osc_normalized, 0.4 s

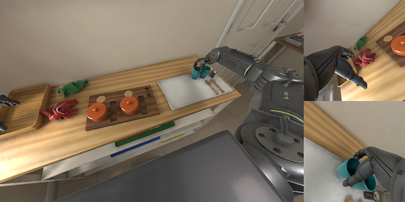R 580 -548 937, 0 0 -100, 98 -17 0, 75, tips 12 -4 104, 20 83 105, 5 83 105, -8 34 56, -18 33 50. L 432 369 1111, 0 0 -100, -100 0 0, 81, tips 13 10 103, 18 -89 104, 3 -90 105, -11 -90 102, -24 -88 86. Base. Head -20 55. Camera 121 -25 1414, 54 -20 -82, -34 -94 0

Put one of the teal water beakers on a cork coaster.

[0.000, 0.000, 0.000, 0.000, 0.000, 0.000, -0.13, 0.003, 0.095, 0.001, 0.000, -0.093, 0.001, 0.000, -0.100, 0.000, 0.000, 0.000, 0.000, 0.000, 0.000, 0.000, 0.000, 0.000, 0.000, 0.000, 0.000, 0.000, -1.00, 0.000, 0.000, 0.000, 0.000, 0.000, 0.000, 0.000, 0.000, 0.000, 0.000, 0.000, 0.000, 0.000, 0.000, 0.000, 0.000, 0.000, 0.000, 0.000, 0.000]
